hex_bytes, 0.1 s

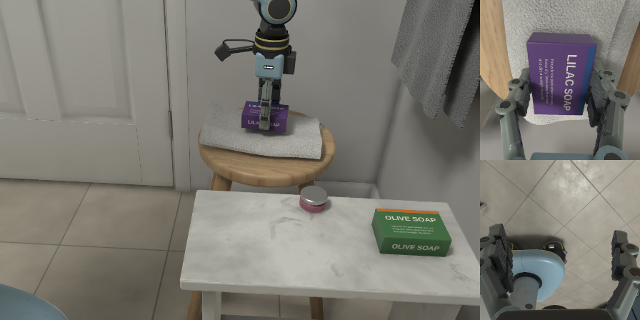R -261 278 -219, 0 100 1, -73 0 -68, 104. L 70 450 833, 0 100 0, 15 0 99, 58. Camera 955, 2 56 83, 100 -4 0

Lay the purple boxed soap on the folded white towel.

8008008008008008000007F880481D8008008007EA
